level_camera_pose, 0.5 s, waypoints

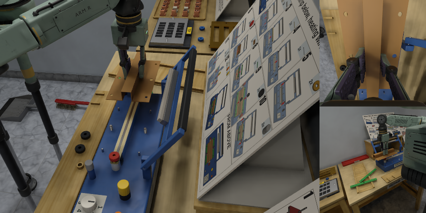R -88 494 747, 0 100 0, 99 0 -16, 26. Base. Camera 660, -2 64 77, 100 4 0
R478623437500600500599500484026 B500500500

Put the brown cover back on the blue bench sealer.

R474625407500600500599500484020
